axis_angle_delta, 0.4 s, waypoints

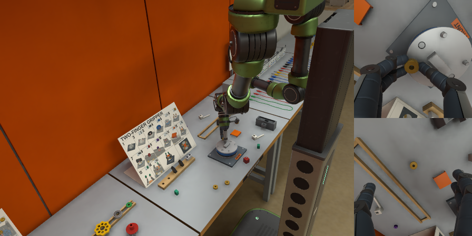R 438 -346 936, -1 0 -100, -87 50 1, 126, tips 0 -75 145, 12 74 146, -12 74 146. L 372 -87 874, 0 -1 -100, -64 77 -1, 16, tips 0 16 145, 12 -16 147, -12 -16 146. Base. Camera -292 983 1883, 57 -60 -56, -76 -64 -10

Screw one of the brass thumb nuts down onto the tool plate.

right position: 0.0 0.0 0.0; thumb: 0.0 0.0 0.0; index: 0.0 0.1 0.0; middle: 0.0 0.0 0.0
left position: 0.2 0.1 0.0; rotation: 0.01 0.00 -1.00 62.4; gripper: 0.1; thumb: 0.0 -0.9 -0.3; index: 0.0 0.5 -0.2; middle: 0.0 0.6 -0.1
base: 0.0 0.0 0.0
